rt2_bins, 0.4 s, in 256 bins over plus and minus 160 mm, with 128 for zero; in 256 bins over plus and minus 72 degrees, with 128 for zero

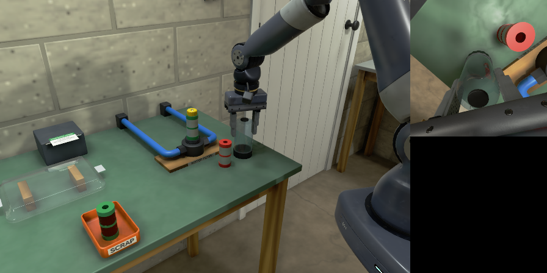R 284 -400 880, 0 0 -100, 100 3 0, 53. Base. Camera 555 407 1305, -17 -87 -47, -98 19 -1

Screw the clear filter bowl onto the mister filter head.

0 131 128 162 128 127 146 155 128 128 128
